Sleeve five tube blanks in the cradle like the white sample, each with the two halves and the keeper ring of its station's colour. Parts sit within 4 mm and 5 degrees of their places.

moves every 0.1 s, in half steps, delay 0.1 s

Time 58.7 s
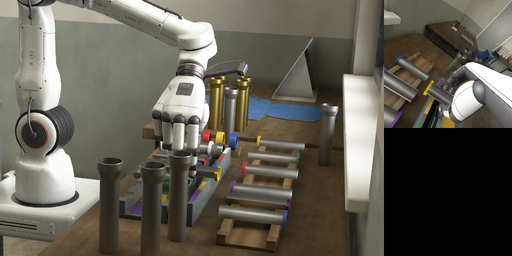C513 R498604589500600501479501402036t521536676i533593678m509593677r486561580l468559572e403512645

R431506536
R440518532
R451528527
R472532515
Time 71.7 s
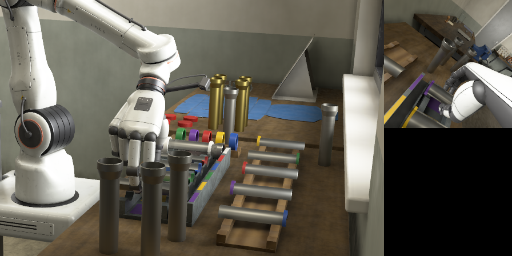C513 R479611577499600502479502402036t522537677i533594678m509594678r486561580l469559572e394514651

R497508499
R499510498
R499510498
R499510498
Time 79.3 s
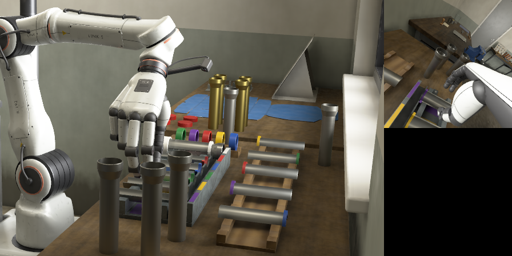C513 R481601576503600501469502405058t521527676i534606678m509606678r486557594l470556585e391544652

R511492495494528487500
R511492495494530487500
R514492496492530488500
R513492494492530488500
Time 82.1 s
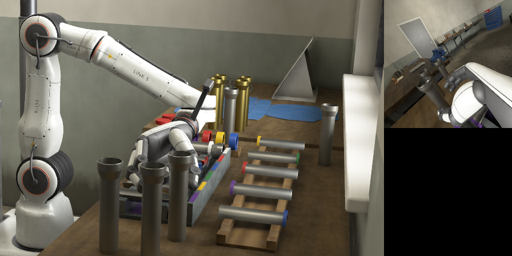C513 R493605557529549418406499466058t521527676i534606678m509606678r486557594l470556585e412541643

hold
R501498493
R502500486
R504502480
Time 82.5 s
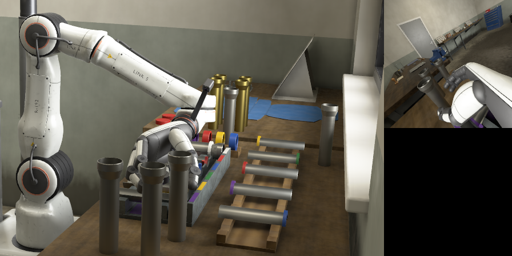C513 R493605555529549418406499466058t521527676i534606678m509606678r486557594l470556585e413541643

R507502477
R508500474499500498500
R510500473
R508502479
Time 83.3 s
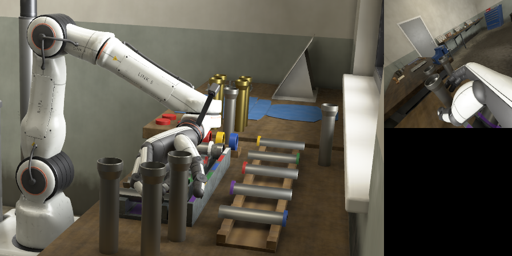C513 R496606548529549418406499466058t521527676i534606678m509606678r486557594l470556585e418541641

hold
R496500502t500503500i500497500m500497500
R495500503t500505500i500495500m500494500
Ri500495500
Rt500504500i500495500m500494500
Rt500504500i500495500m500494500
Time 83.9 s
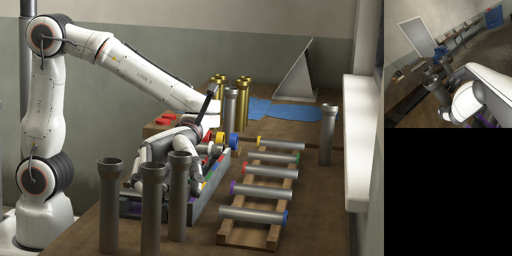C513 R495606548530548418406499466048t521531677i534601678m509600678r486557594l470556585e417541642

Rt500504500i500495500m500494500
Rt500504500i500494500m500494500
Rt500504500i500494500m500494500
Rt500504500i500494500m500494500
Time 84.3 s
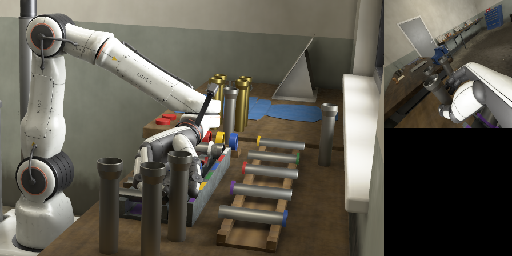C513 R495606548529548418406499466036t522536677i534594678m509592678r486557594l470556585e417541641

Rt500504500i500494500m500500499
Rt500504499i499497499m500497499l500500499
Rt501514496i498494497m499493497r500500497l500500497
Rt502523493i498490496m499489496r500500496l501500496
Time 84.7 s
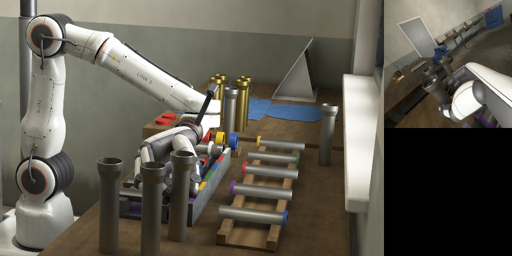C513 R495606548529548418406499466031t521538677i534590678m509590678r486557593l470556584e417541641

Rt502525493i498488496m499489495r500500496l501501496
Rm500488496r500500496l501501496
Rt502523494r500500496l501501497
Rr500501496l500501497
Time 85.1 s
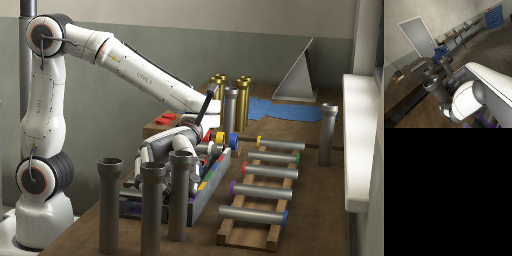C513 R495606548529549418406499466029t521540676i533590678m509589678r486557588l470557579e417541641

R498498501r500501496l500501497
R498486501
R498470501r499501496l500501497
R497450499
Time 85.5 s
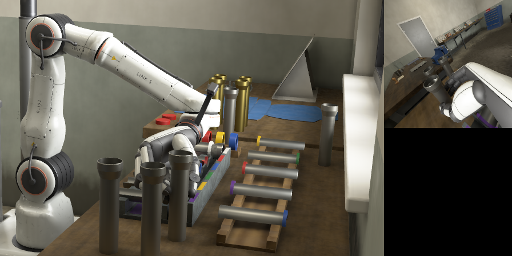C513 R495604548529549418406499466029t521539676i533590678m509589678r486558583l470558575e416541642

R496434502502500499500m499488495r499501497l500501497
R499432516510496502500r500502498l500501498
R503436531516490506500
R504450538519486509500
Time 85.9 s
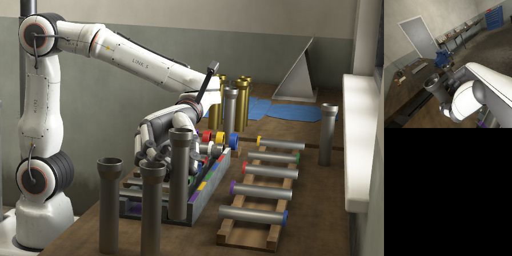C513 R495591551531554421407500464029t521539676i533590678m509589678r486560580l469560572e409541644

R503468536523484511500
R503478536523484511500
R504484538521484512500
R507486539521484512500
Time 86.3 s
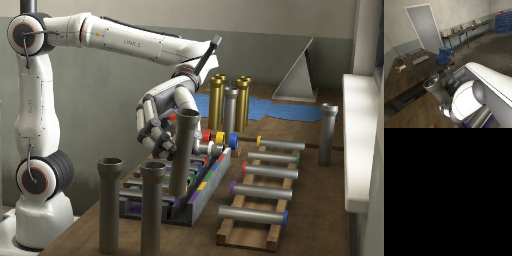C513 R496586560534569436412499453029t521539676i533590678m509589678r486560579l469560572e404541645

R508486536522484514500
R504490533522484514500
R503492534520484515500
R500494538518484516500
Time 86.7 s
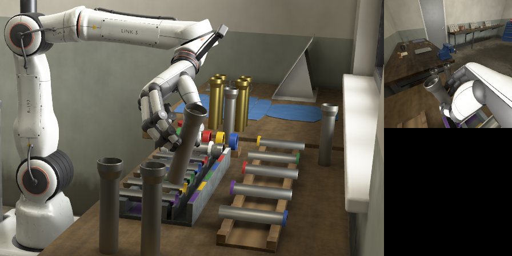C513 R497584569532582452418498442029t521539676i533590678m509589678r486560579l469560572e403541645

R500496542518482516500
R498498543518482516500
R497500541517482514500
R496504544516480517500
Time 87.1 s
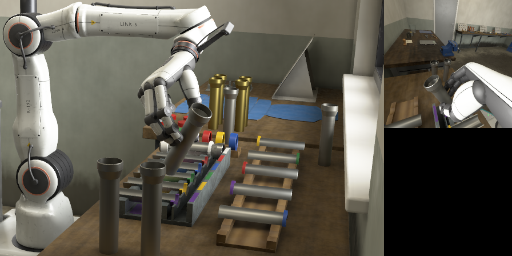C513 R497584579526591468427497432029t521540676i533590678m509588678r486560579l469560572e402542645

R494508545515480517500
R495512542515480517500
R495512542515480517500
R496512544513480518500
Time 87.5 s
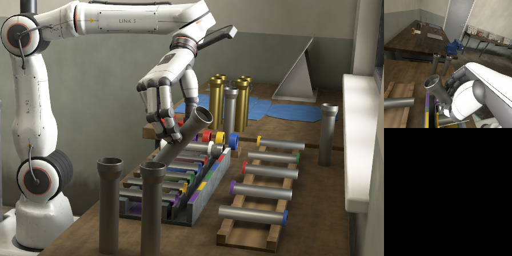C513 R496587589518597482439497421028t521540676i533590678m509588678r486560579l469560572e401542644

R497510546513480518500
R496508544513480518500
R498508543511480519500
R498510543509480520500
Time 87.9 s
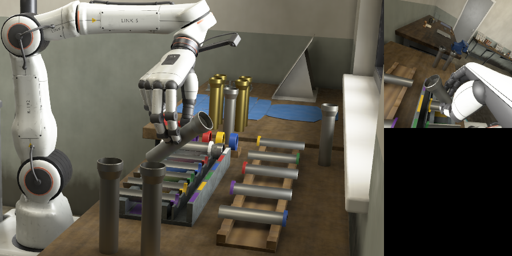C513 R494589600505600493452496412028t521540676i533590678m509588678r486560579l469560572e402542643

R499514545510480522500
R497518541510482522500
R498520538509484524500
R501524530507488525500
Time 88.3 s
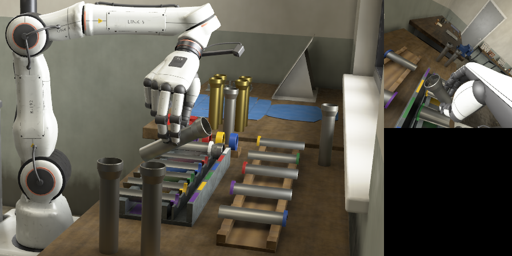C513 R493593610489599499466495406028t521540676i533590678m509588678r486560579l469560572e405541643

R504528522506490528500
R507532515507494530500
R506536508505498531500
R505536502504500527500
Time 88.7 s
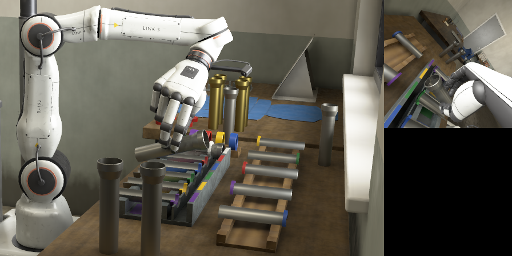C513 R493599615467595502473493404028t522540676i533590678m509588678r486560579l469560572e417541643

R504534498505500524500
R504526498504500518500
R503518501501500513500
R500508500501500506500
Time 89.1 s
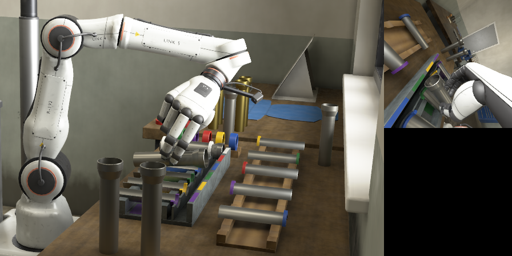C513 R493606615452588504475490404028t522540676i533590678m509588678r486560579l469560572e426542643

Rt500523493i499488497r499501500
hold
hold
hold
